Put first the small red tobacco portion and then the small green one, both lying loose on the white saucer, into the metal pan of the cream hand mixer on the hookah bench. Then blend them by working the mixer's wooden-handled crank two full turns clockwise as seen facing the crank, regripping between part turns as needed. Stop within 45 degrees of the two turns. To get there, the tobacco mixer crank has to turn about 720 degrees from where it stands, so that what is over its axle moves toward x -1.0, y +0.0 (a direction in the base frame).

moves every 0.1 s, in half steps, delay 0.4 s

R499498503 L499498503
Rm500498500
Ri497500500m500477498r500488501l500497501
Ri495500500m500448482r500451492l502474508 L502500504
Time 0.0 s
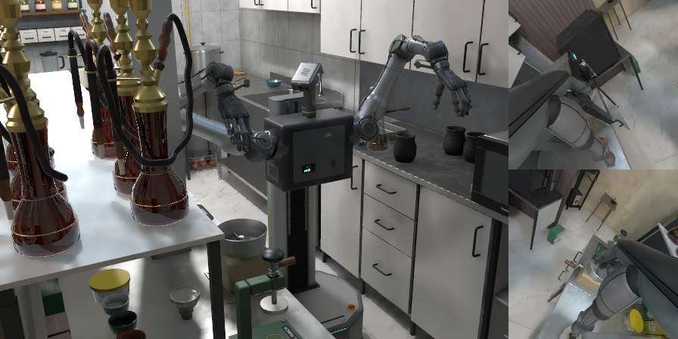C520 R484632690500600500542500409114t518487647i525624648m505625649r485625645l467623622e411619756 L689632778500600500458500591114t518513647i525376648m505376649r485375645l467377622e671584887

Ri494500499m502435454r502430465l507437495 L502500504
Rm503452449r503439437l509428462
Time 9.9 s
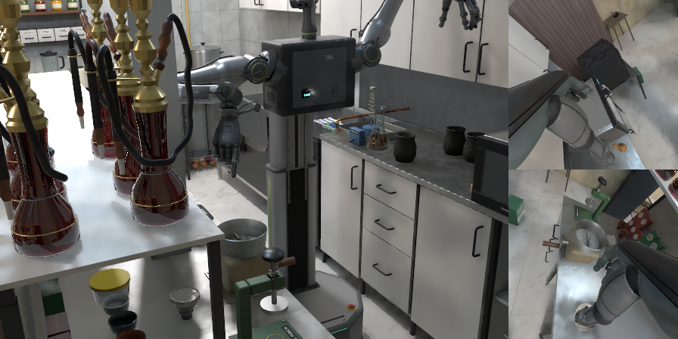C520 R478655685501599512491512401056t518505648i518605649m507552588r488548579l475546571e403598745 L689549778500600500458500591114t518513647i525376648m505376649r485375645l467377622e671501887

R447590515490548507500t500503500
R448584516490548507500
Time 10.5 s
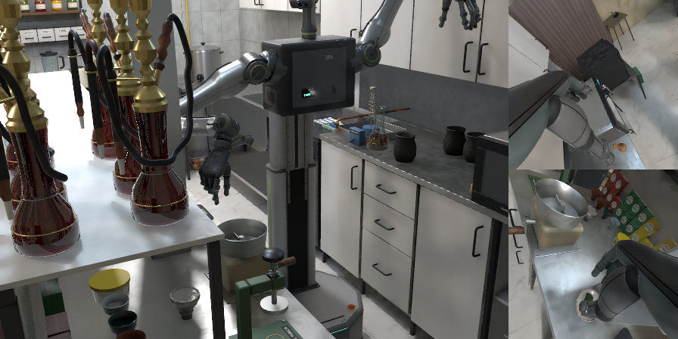C520 R464683687503600504451505413034t518520648i518590649m507552588r488548579l475546571e408637764 L689549778500600500458500591114t518513647i525376648m505376649r485375645l467377622e671501887

R455580533495546509500
R463570530496540506500
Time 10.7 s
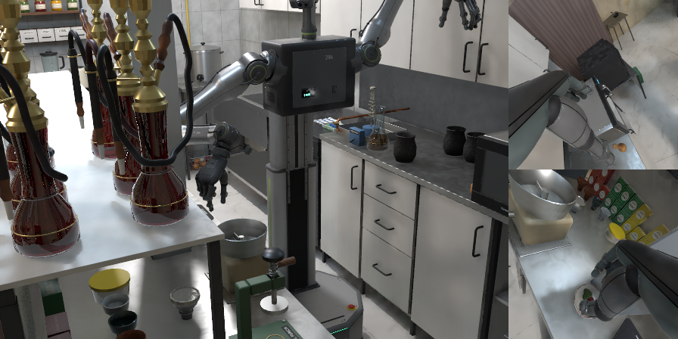C520 R460689688502600502443503418031t518522648i518588649m507552588r488548578l475546571e410641766 L689549778500600500458500591114t518513647i525376648m505376649r485375645l467377622e671501887

R472554526496532506500
R483534516
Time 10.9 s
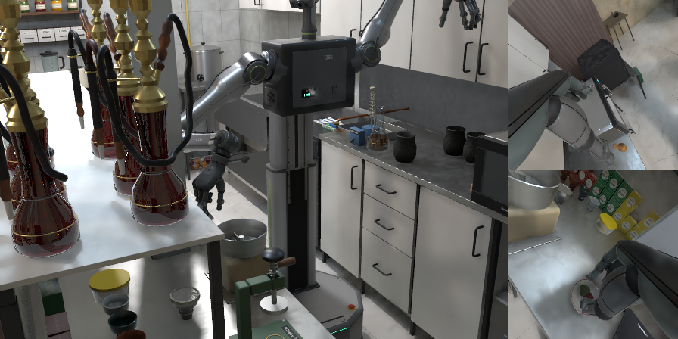C520 R456695690501600500432500427027t518524648i518586649m508552588r489548578l474546570e413649771 L689549778500600500458500591114t518513647i525376648m505376649r485375645l467377622e671501887

hold
hold
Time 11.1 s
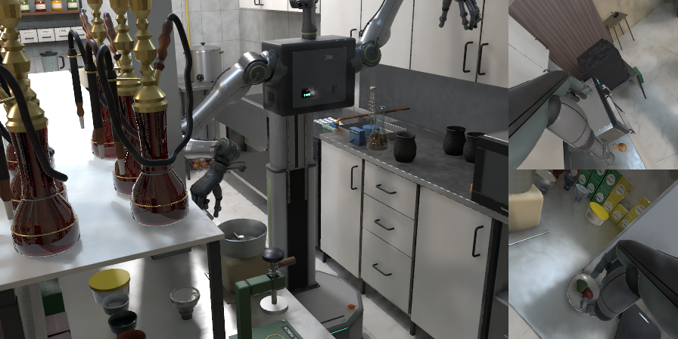C520 R451704693498600498421497438030t518523648i518589649m507552588r488548578l474547571e419658778 L689549778500600500458500591114t518513647i525376648m505376649r485375645l467377622e671501887

hold
R499498503
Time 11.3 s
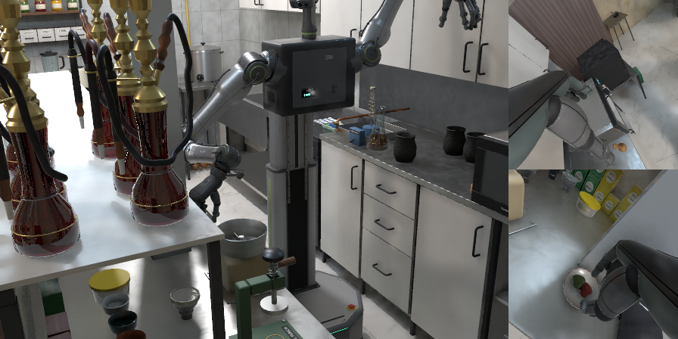C520 R449707695497600498417496444030t518522648i518590649m507552588r488548578l474547571e421660779 L689549778500600500458500591114t518513647i525376648m505376649r485375645l467377622e671501887

hold
R494504501500506500500t500501500i500498500
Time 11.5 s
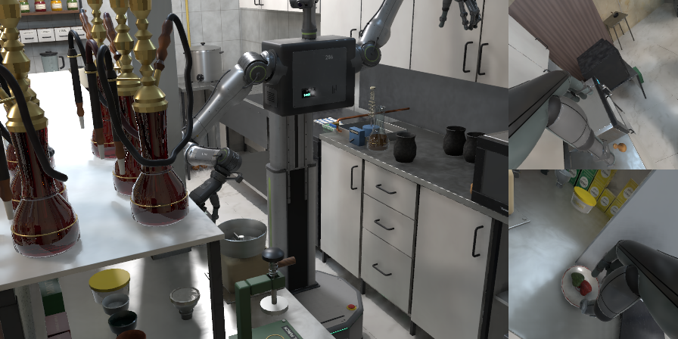C520 R449709696496600497415495447031t518522648i518590649m507552588r488548578l474547571e422662781 L690549778500600500458500591114t518513647i525376648m505376649r485375645l467377622e671501887

R484514498499512503500t500504500m500500499l501500499
R479524496499518503500t500501500i500500501m499500500l501500500
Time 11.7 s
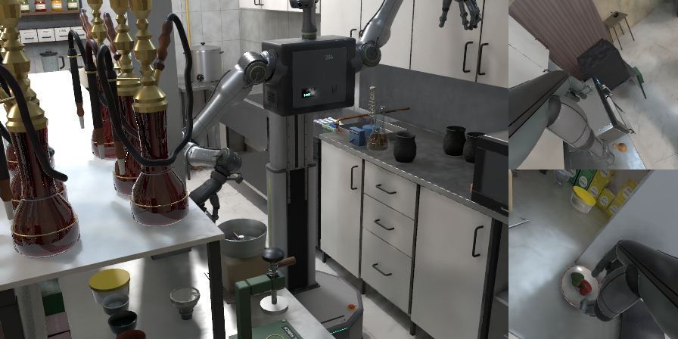C520 R448710696496600497415495447031t518522648i518590649m507552588r488548578l474547571e423662781 L690549778500600500458500591114t518513647i525376648m505376649r485375645l467377622e671501887

R479532498499520503500t500501500i499500500m499500500
R487536499499516503500t500498500m500500501
R493534499m501500500
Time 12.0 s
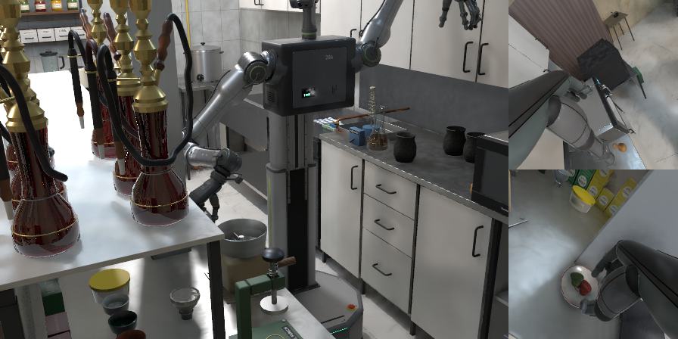C520 R447710695495600497414495450029t518523648i518589649m507552588r488548578l474547571e423662781 L690549778500600500458500591114t518513647i525376648m505376649r485375645l467377622e671501887

R498528501t500502500i500497500
R499522503t500503500i500496500
